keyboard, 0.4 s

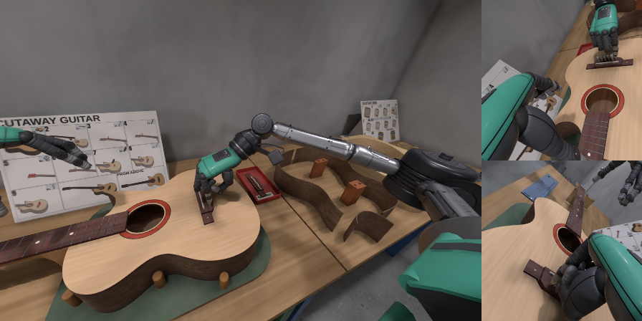R -62 306 298, -18 98 -8, -90 -20 -39, 0, tips 21 44 81, 17 47 124, 6 44 74, -10 40 66, -22 39 60. L -328 205 215, 27 96 7, -50 20 -84, 96, tips 15 12 123, 21 -106 124, 4 -106 125, -13 -107 122, -28 -104 102. Base. Camera 1306, 3 53 85, 100 -6 0

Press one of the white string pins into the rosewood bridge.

R> d1 f13
